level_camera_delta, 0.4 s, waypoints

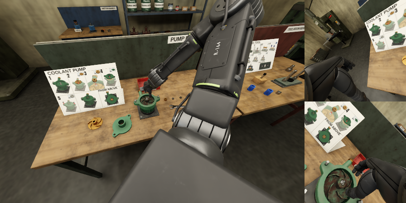R -24 438 467, 1 100 0, -40 0 91, 40, tips 12 13 105, 20 66 105, 6 65 105, -8 34 56, -18 32 50. L -476 294 121, 0 100 0, 83 0 -56, 81, tips 13 10 103, 18 -89 104, 3 -90 105, -11 -90 102, -24 -88 86. Base. Head -56 48. Camera 599, 0 74 67, 100 0 0

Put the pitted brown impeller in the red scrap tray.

R492543497500504501501t500500500i499500500m500500500r500500500l500500499 L501500500 B500500500 E501500
